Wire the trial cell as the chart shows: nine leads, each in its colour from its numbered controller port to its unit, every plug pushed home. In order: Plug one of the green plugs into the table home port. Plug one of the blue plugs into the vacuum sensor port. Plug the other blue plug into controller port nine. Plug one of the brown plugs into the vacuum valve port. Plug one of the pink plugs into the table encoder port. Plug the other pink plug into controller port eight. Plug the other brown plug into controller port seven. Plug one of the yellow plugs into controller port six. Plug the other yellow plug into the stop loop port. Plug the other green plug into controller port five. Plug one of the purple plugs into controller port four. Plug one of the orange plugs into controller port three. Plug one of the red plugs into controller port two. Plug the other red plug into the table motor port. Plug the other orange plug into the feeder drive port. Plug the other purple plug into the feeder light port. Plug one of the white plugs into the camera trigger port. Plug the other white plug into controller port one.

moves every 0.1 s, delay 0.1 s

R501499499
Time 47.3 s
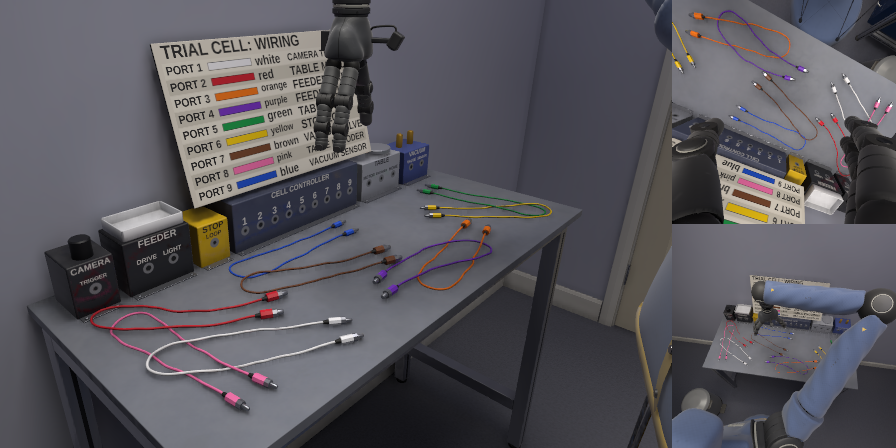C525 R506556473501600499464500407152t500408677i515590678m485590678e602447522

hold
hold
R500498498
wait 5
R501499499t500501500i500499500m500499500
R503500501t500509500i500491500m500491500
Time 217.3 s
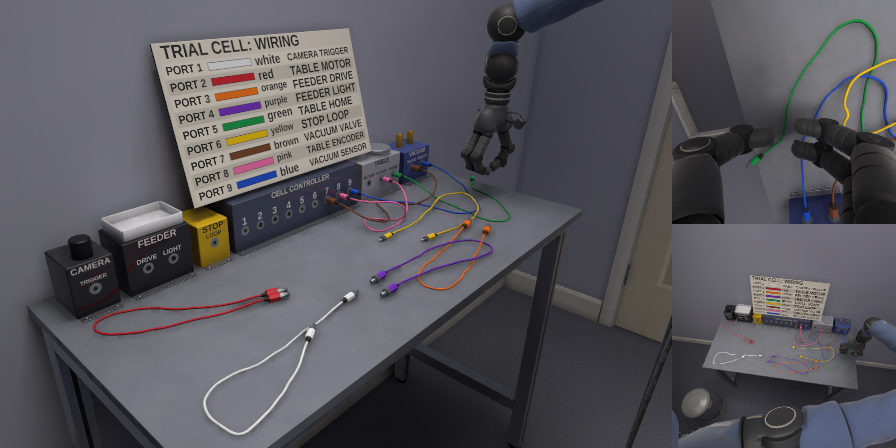C525 R598611576500600500417500444020t500478658i515520660m485520660e685468539

Re499508501
hold
Re501508500
hold
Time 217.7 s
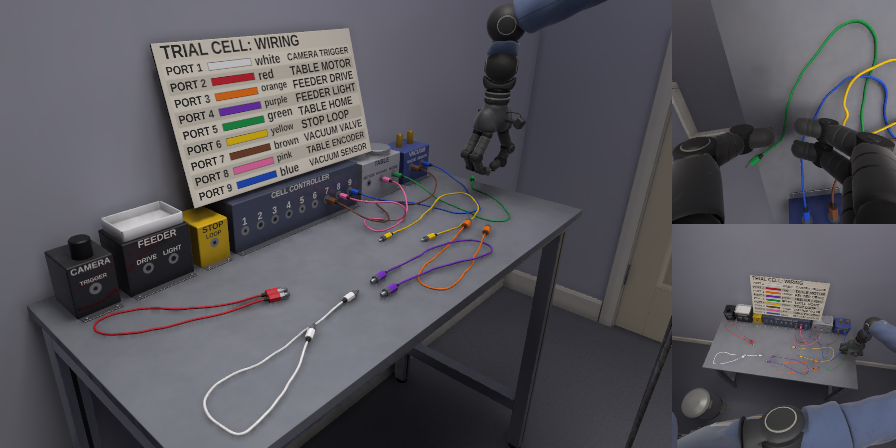C525 R598611576500600500417500444020t500478658i515520660m485520660e686470539

hold
Re500507501
hold
hold
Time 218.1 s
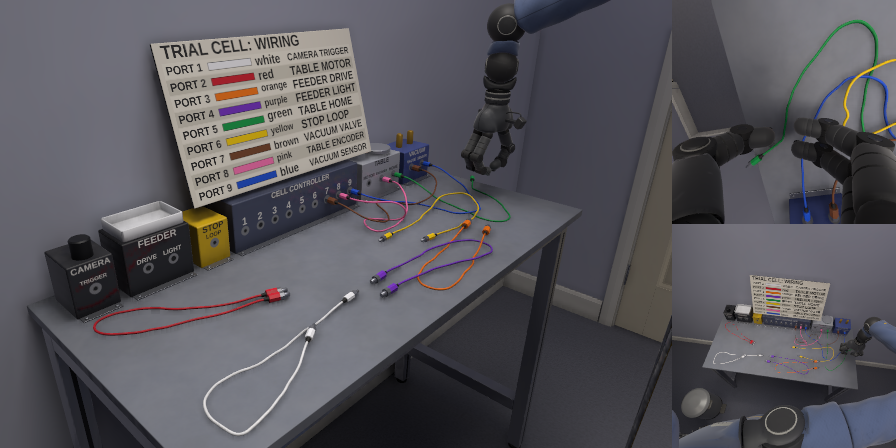C525 R598611576500600500417500444020t500478658i515520660m485520660e687472539

Re499509501
Re500509501
hold
hold
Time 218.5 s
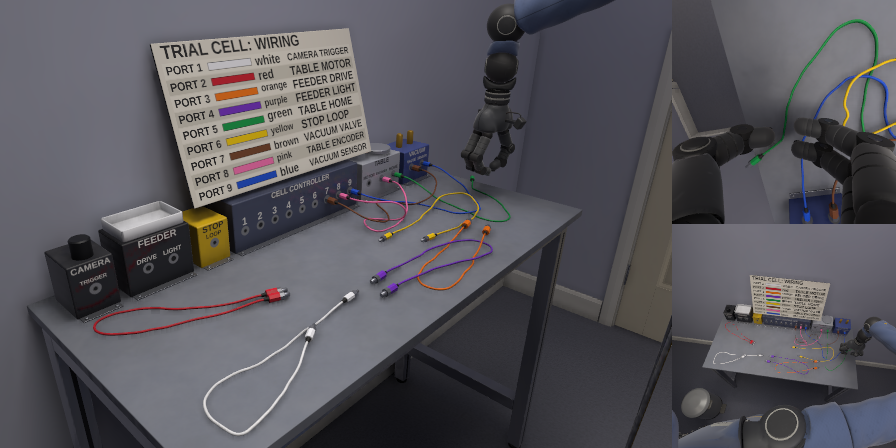C525 R598611576500600500417500444020t500478658i515520660m485520660e687474538

Re500506501
R501499498
Re499508500
hold
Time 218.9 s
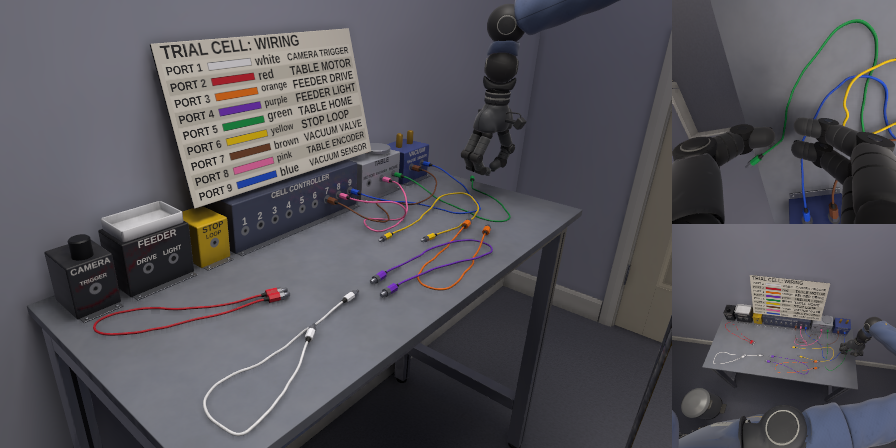C525 R598611576500600500417500444020t500478658i515520660m485520660e688475538

R500498499
Re499509501
Re500509501
hold
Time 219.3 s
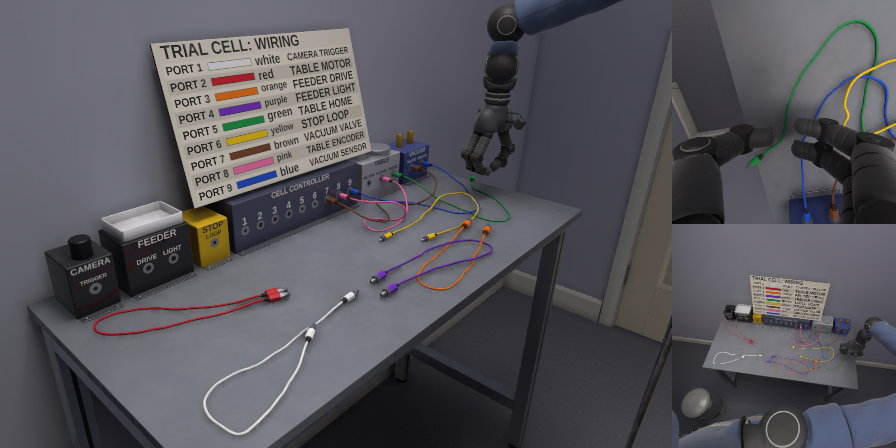C525 R598611576500600500417500444020t500478658i515520660m485520660e689477538

hold
hold
hold
R500501498500501500500t500502500
R501504496500503500500t500505498i500497499m500497499
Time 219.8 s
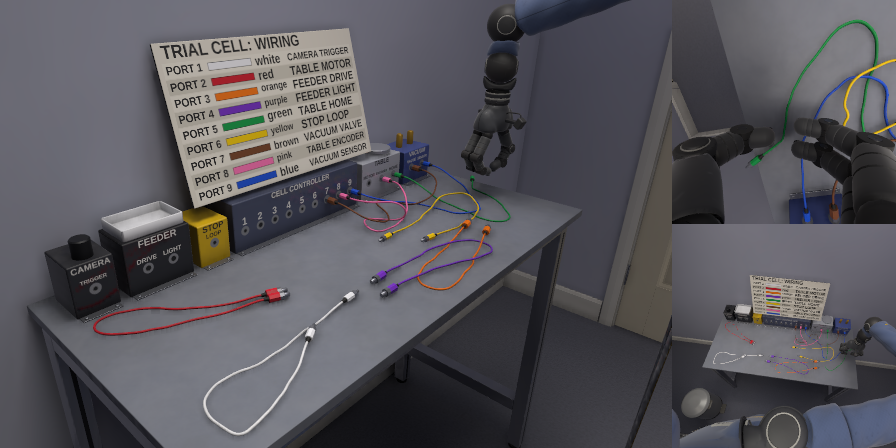C525 R598611576500600500417500444020t500478658i515520660m485520660e689478538

R502510494500506500500t500502500i500499500m500499500
R503516492500508500500t500504499i500496499m500497499
R504519491500510500500t500507497i500494498m500494498
R504518492500510500500t500500501i500499501m500499501
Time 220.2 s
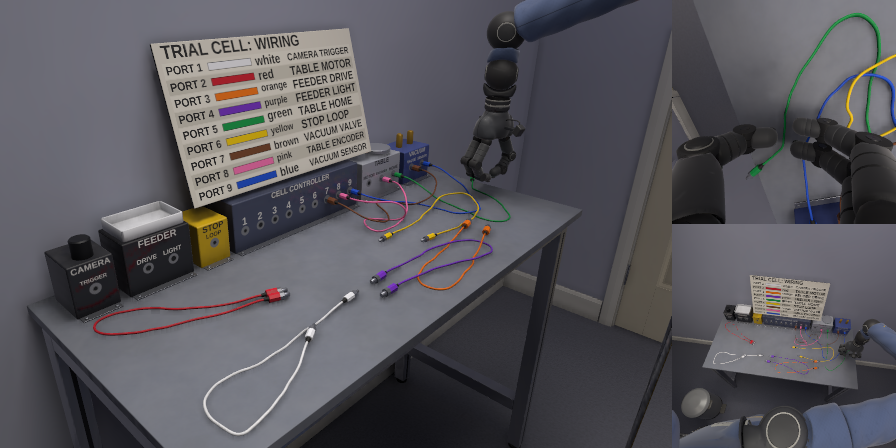C525 R599617574500600500412500453013t500482657i515518659m485518659e687478539

R502512494500507500500t500500501i500499500m500499500
R501507495500504500500t500496503i500502502m500502502
R501507497i500501501
R501508498
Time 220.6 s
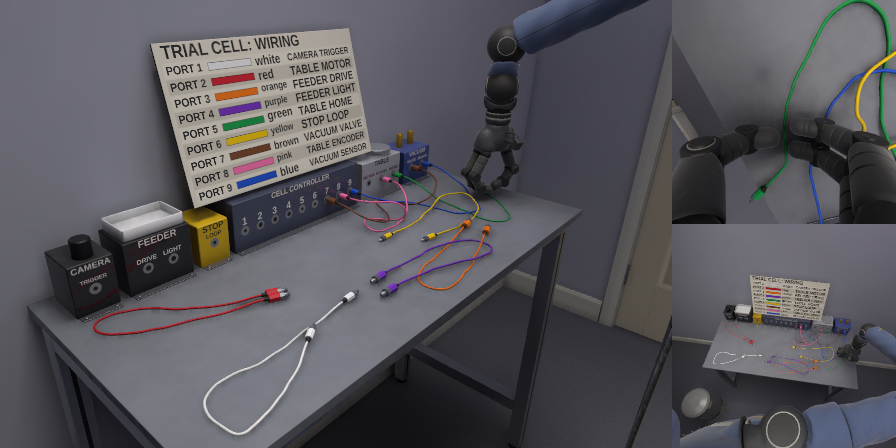C525 R599623572500600500408500461012t500483658i515517660m485516660e685479539

R500507499t500499500m500501500
R500505499
hold
R501500499
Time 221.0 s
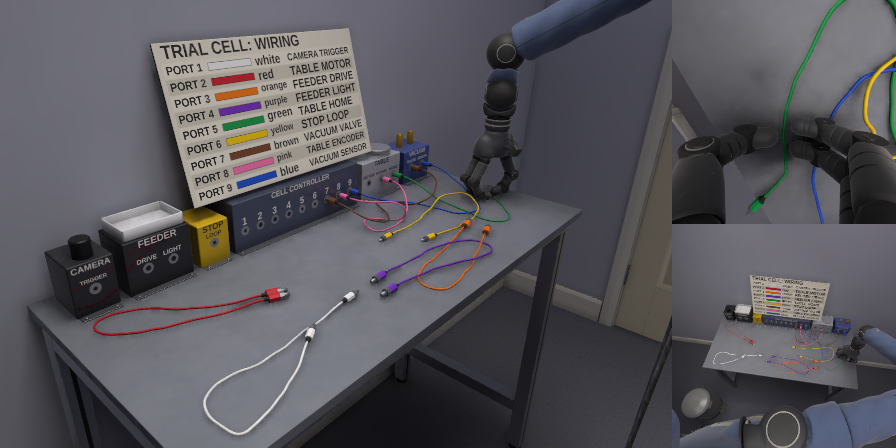C525 R599626572500600500408500461013t500481658i515517660m485517660e684480540

Ri500501500
hold
Rt500504500i500497500m500497500
R502499498i500496501m500496501
R503499498501500501500t500504501
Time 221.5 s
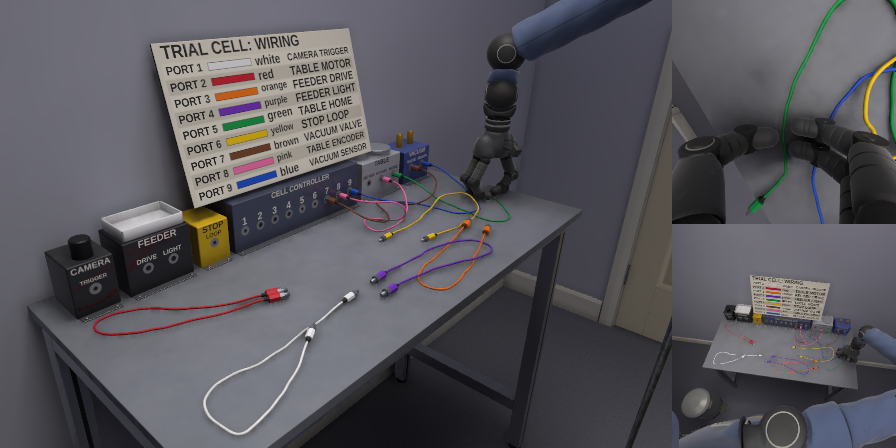C525 R599626572500600500408500461008t500484658i515515660m485515660e684480540

Rt500504501i500496501m500496501
Ri500495500m500495500
R501499499t500504500i500495500m500495500
Rt500504500i500495500m500495500
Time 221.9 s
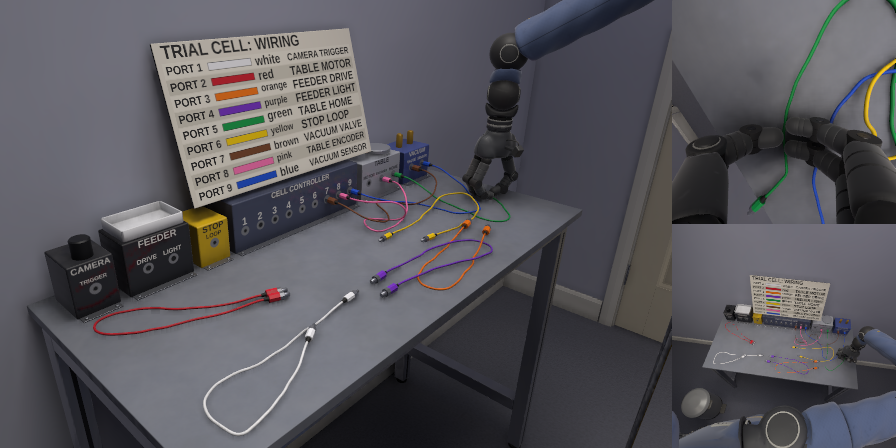C525 R600626572499600500408499461000t500488659i515510660m485510660e686479539

Rt500504500i500495500m500495500
Rt500504500i500495500m500495500
R501497498t500505500i500495500m500494500
R501496498t500502499i500498499m500498499
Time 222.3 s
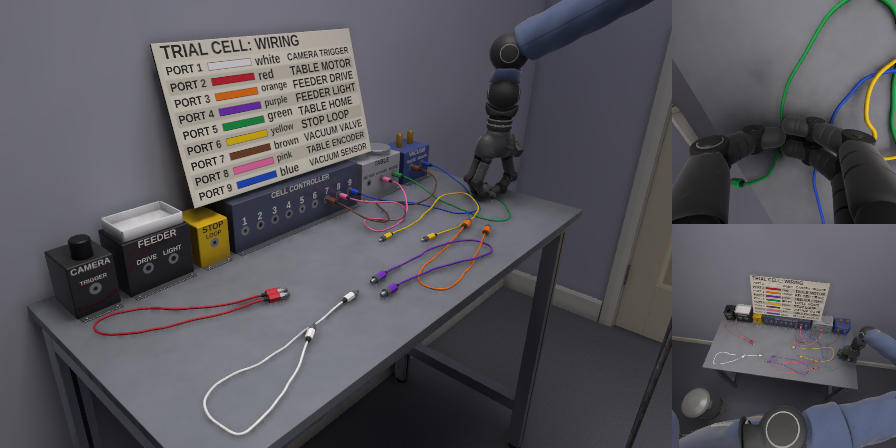C525 R600626572499600500408500461000t500491660i515506661m485507662e686479539

R502494497t500505496i500496497m500495497
R504491494500499500500t500508494i500493495m500493495
R508491489500498500500i500493496
R513493485500498500500
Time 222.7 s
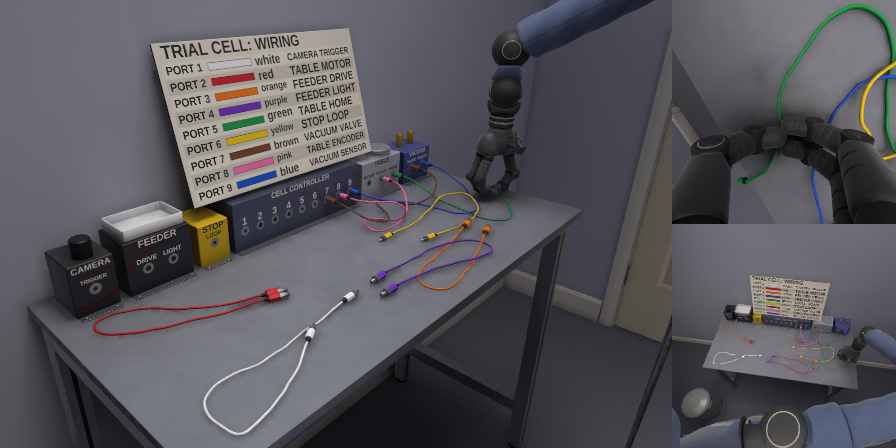C525 R602623569499600500408500460000t500491659i515506660m485506661e689478538

R516495482500497500500
R517496479500496500500
R519498477500496500500e519500491
R520500476499496500500e520501490
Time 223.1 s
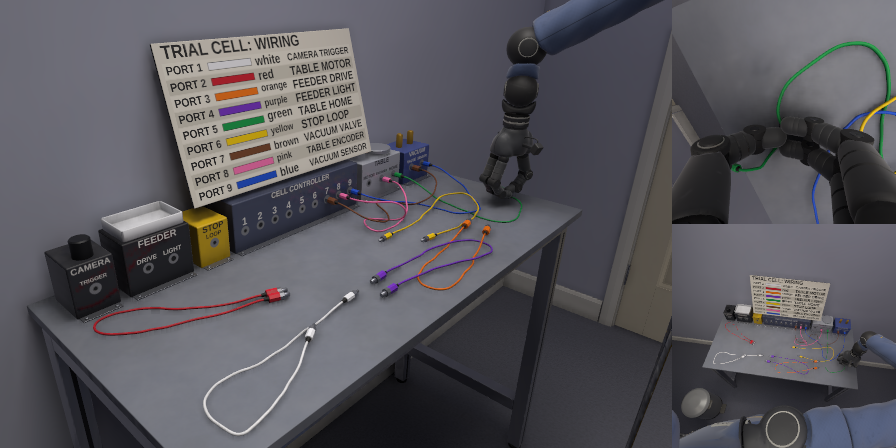C525 R609622561500600501411500455000t500491659i515505660m485505661e697475534

R519501477499496500500
R518502478500497500500
R516503480500497500500
R514503483
